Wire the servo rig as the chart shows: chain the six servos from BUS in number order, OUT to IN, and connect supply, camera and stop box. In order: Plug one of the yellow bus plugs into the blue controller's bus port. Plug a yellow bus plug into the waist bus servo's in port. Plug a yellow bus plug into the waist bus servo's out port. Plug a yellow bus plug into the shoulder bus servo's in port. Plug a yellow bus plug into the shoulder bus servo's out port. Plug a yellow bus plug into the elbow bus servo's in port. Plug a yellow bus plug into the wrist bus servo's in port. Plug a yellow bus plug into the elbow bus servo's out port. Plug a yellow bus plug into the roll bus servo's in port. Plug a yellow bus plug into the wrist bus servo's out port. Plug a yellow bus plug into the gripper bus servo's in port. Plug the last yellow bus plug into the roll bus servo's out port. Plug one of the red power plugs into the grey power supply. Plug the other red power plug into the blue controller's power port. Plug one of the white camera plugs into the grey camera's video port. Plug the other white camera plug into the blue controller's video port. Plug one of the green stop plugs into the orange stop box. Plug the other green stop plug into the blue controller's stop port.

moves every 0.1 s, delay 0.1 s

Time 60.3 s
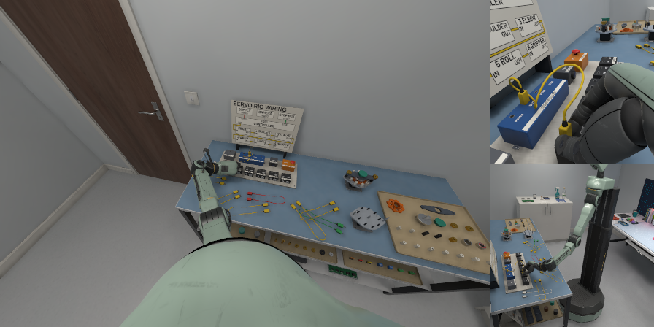C550 R483698414523573565597487480000t526546647i521574651m508555576r486552567e471645303 E492550

R498513501t500527488
R499512501499499500500
Rt496524490i506464485
hold
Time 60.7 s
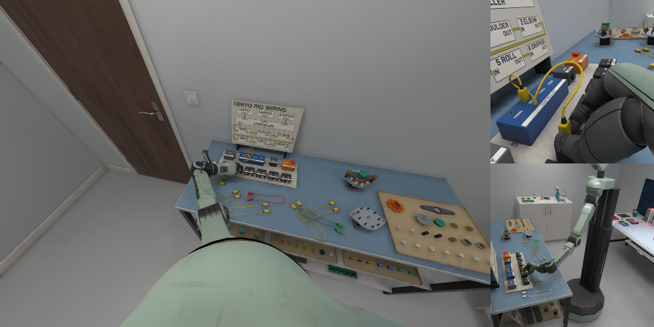C550 R482700414527572564596482480000t528549646i522575651m508555576r486552567e470643305 E492550

hold
R499509500
hold
hold
